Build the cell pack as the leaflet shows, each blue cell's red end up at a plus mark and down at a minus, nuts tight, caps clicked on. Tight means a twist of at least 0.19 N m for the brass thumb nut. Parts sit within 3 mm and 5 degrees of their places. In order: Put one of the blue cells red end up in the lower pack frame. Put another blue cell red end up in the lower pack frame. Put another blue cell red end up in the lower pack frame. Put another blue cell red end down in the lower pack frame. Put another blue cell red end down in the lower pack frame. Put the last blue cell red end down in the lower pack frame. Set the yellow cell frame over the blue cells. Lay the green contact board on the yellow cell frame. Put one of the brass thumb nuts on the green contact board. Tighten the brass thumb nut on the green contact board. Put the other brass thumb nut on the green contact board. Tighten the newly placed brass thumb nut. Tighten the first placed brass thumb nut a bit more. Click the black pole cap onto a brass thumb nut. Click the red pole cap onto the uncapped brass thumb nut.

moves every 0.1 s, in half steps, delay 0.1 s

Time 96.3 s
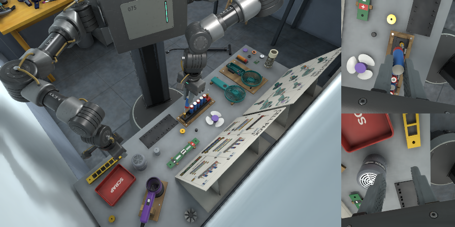C558 R431709330508599509430499571040e378620357 L508692385493599492432501573017e563596413

R397544460487504513500 L504506516517500485500
R418534470489504510500 L503502510
R443522480493502508500 L503500505
R473510491496500504500 L501500502500500500500
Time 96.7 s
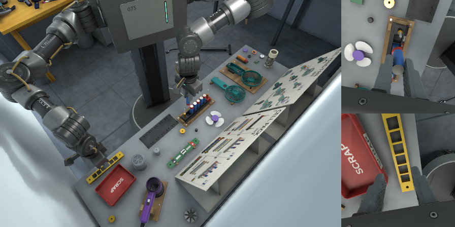C558 R414717324501600502431499573040e371623359 L508693387500600500432500573017e558596411

hold
L500500500
L500500500
hold
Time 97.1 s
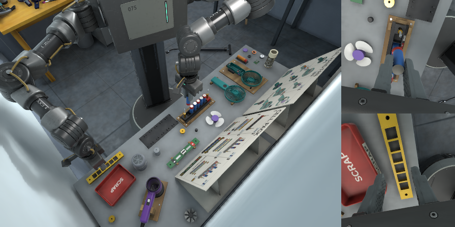C558 R413717323500600501431499573040e370624359 L508693387500600500432500573017e558596411

L501514502e496504497
L501538502
L500564500
L499584498
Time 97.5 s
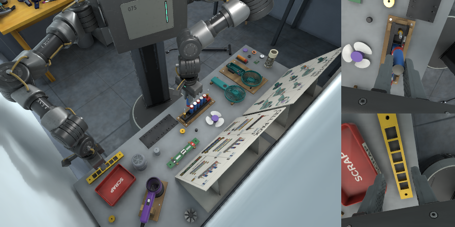C558 R413717324500600501431500573040e370624359 L508699387500600500432500573017e557600409

L502584499
L503568501
L500548500e493534490
L498540501e494526492
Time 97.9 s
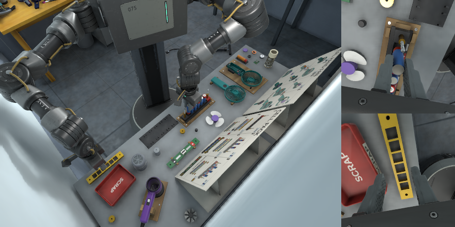C558 R413717323500600501431499573040e370624359 L509714387500600500432500573017e557611406

L498534501e495522494
L501528502
L502518499
L500508500
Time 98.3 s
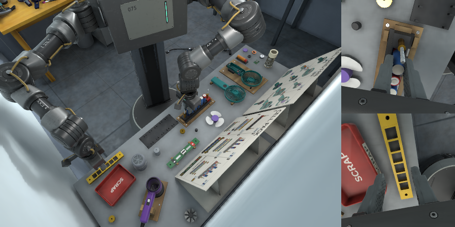C558 R413717323500600501431499573040e370624359 L508719387500600500432500573017e556615405

hold
hold
hold
L500504500500500500515
L500504500500500500511
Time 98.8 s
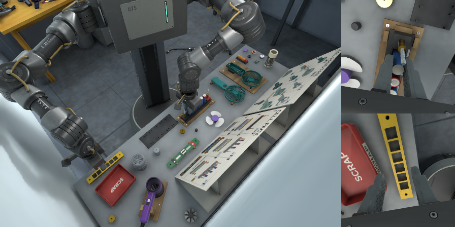C558 R413717323500600501431500573040e370624359 L508719387500600500432500573017e555615404

R500500500
hold
R500508500 L501490502
R501520502 L501474502
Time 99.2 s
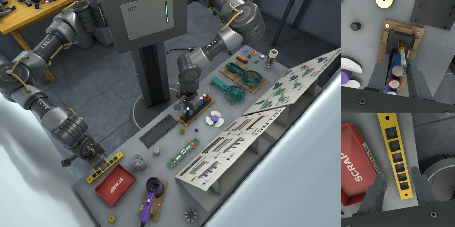C558 R413717323500600501431499573040e370624359 L508720387500600500432500573028e555615404

R501538502498502501500e507516496 L500450500
R499550503e507524496 L499426498
R498554501e509526495 L503424501
R498546501 L508442503
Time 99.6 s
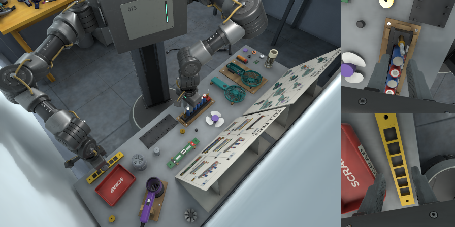C558 R413725324499600500432499573040e372628358 L508709387500600499432501573028e557606407

R500536500 L530464505
R503524501 L562474507
R503516501 L593482511
L613490515e587488552
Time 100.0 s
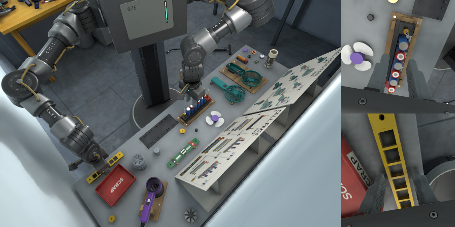C558 R413732324500600500432500573040e373632358 L516702388500600499432501573028e566601412

L618498516e587492557
L618500516e584496560
L618500516e582498564
L620498516e576500567
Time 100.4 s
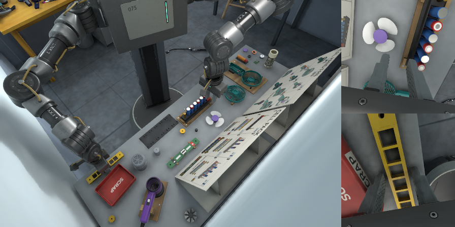C558 R413732324500600500432500573040e373632358 L539701391500600500432500573028e583600424

L619498514e571500569
L620500516
L618500516e564520569
L615498516e558524567
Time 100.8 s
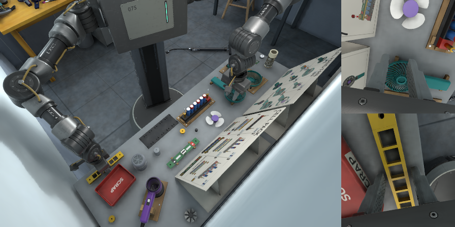C558 R413732324500600500432500573040e373632358 L563701394500600500432500573028e597602438

L601500514e544516556
L576500509
L545498504
L517498503
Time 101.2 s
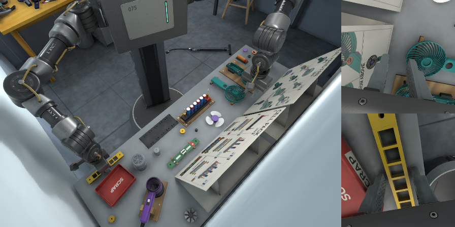C558 R413732324500600500432500573040e373632358 L581701396500600500432500573028e604604446

hold
hold
L500500500
R500500500500500500460
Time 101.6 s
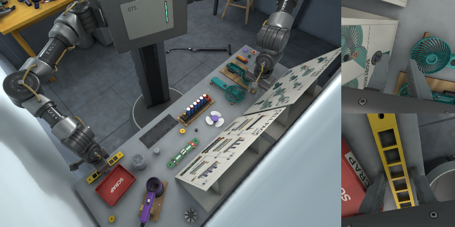C558 R413732324500600500432500573040e373632358 L582701396500600500432500573028e604604447

hold
hold
hold
hold
hold
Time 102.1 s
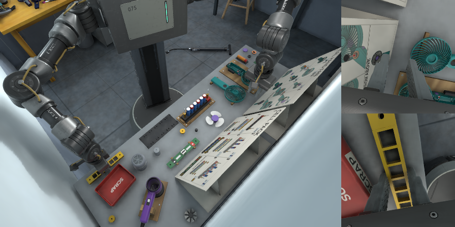C558 R413732324500600500432500573028e373632358 L582701396500600500432500573028e604604447

R500496500
R500482500
R501464502
R510442511
R522430525
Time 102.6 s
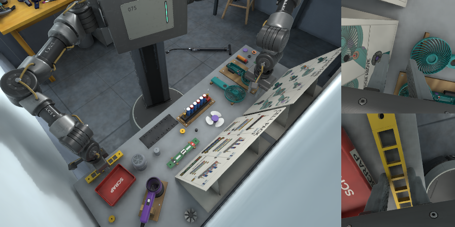C558 R414726324500600500432500573028e372628358 L582701396500600500432500573028e604604447

R541438546
R559456564
R573472578e525482492
R579476581e541482488
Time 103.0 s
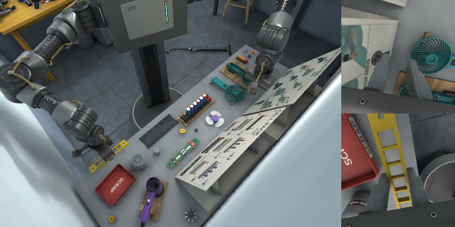C558 R424716335500600499432500573028e373623358 L582701396500600500432500573028e604604447

R579478586e552474487
R579478586e561468487
R576480585e563472488
R577480586e571482489
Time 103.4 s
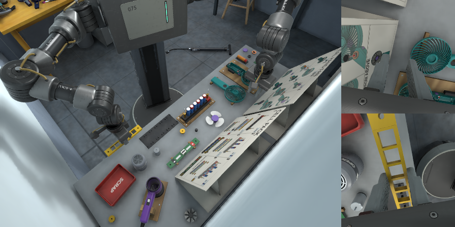C558 R440712352500600499432500573028e385618356 L582701396500600500432500573028e604604447

R577482586e580490491
R579480586e594476495
R578480584e599462501
R576480585e602468507
